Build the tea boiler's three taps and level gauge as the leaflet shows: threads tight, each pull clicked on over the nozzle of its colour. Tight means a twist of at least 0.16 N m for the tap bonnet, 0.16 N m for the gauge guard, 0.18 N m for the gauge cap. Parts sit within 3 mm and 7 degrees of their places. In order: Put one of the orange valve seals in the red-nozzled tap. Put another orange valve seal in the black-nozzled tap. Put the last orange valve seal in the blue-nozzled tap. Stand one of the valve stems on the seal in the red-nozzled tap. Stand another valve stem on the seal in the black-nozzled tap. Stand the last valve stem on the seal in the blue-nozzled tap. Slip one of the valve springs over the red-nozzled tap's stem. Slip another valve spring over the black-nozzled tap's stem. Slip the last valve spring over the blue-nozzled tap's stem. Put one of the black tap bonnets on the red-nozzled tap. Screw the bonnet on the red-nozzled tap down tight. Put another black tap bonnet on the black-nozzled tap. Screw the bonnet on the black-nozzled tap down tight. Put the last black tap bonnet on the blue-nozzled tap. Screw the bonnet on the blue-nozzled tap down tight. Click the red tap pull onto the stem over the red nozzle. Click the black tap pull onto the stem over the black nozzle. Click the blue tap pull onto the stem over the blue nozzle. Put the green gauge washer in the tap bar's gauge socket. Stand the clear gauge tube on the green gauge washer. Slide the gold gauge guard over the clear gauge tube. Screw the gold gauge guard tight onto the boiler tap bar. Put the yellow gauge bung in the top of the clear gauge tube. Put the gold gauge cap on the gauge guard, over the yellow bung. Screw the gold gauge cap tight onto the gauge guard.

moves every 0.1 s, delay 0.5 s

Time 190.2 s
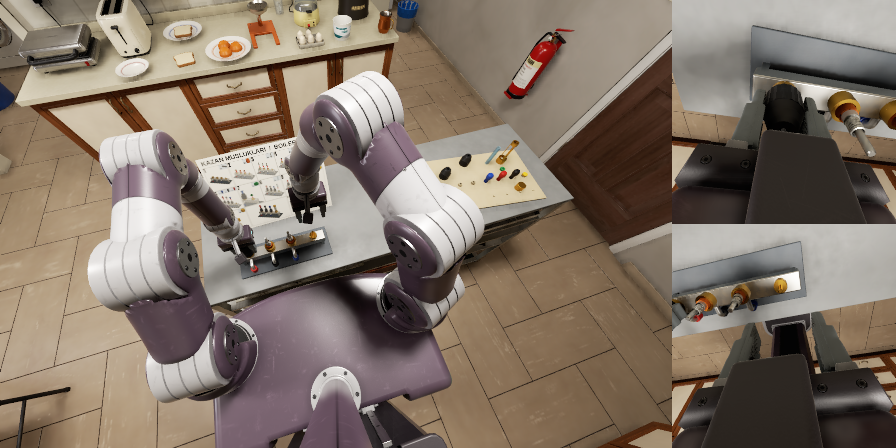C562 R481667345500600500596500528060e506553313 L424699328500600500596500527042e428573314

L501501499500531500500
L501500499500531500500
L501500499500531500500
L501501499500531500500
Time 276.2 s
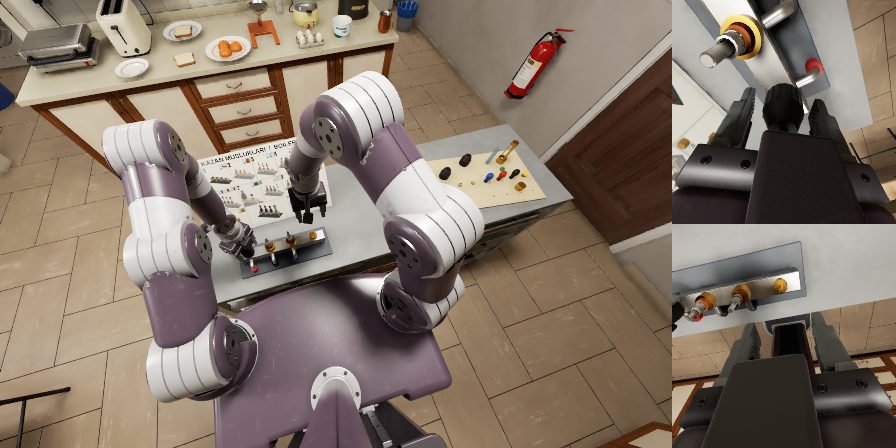C562 R481667344500600500596500528060e506553313 L424699328500600500463500407063e427572319

L496484498499483500500e499489491
L494490498500484500500
L494493497500484500500
L495493496500484500500
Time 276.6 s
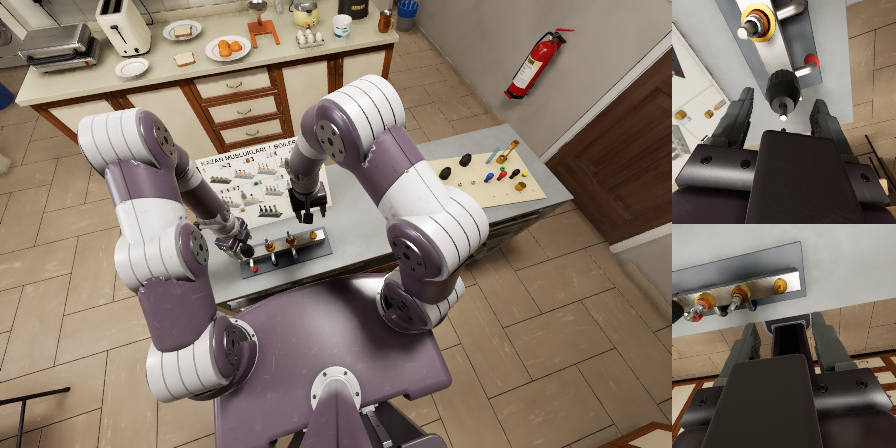C562 R481666344500600500596500528060e507553312 L423688328499600500481500402066e428562313

L495493496500484500500
L495493496500483500500
L494494497500484500500
L494494497500484500500
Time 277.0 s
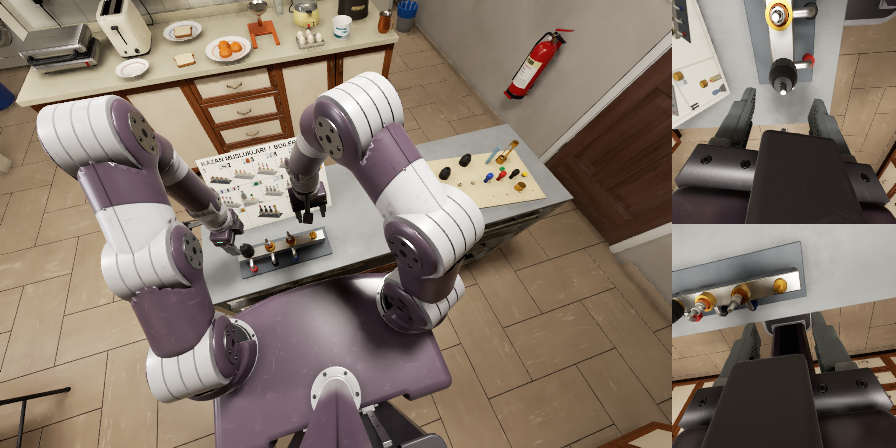C562 R481667345500600500596500528060e506553313 L422679328500600500507500400062e428555308

L494494497500484500500
L495494497500484500500
L495494496499484500500
L494493496499484501500
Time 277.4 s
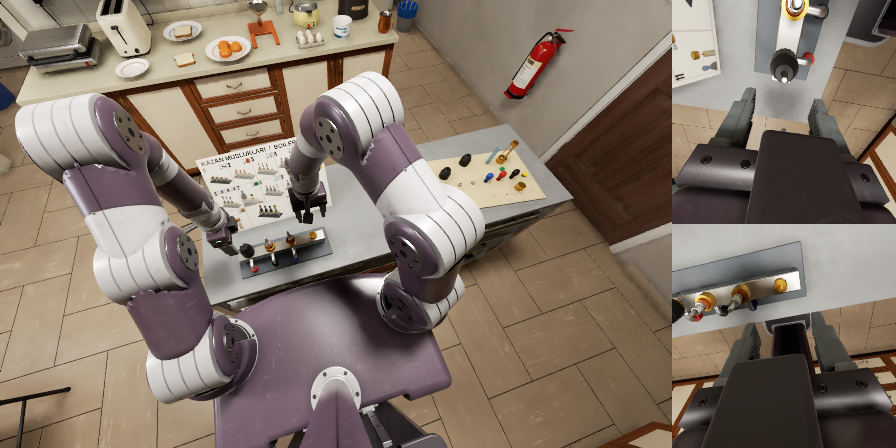C562 R481667345500600500596500528060e506553313 L420677327500600500532500405062e427553306

L494493497500484501500
L494495497500484500500
L493497497500484500500
L492498498500484500500
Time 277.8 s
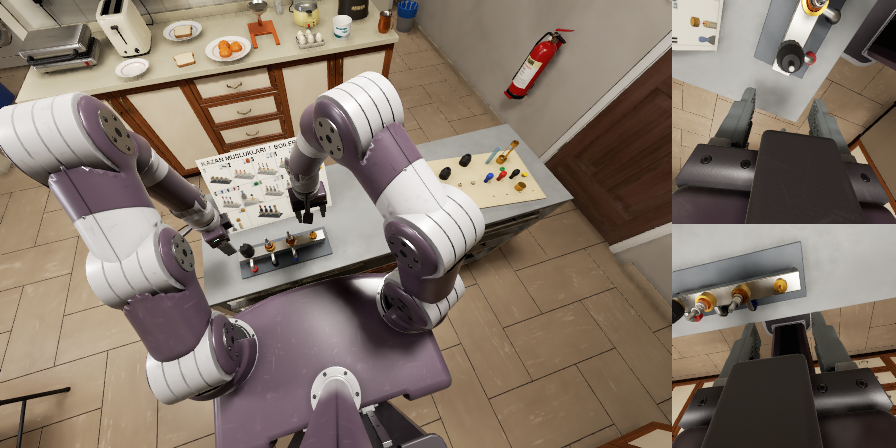C562 R481667345500600500596500528060e506553313 L417674326500600500554500416062e425551303

L491499498500484500500
L491499498500484500500
L492499498500484500500
L491498498500484501500
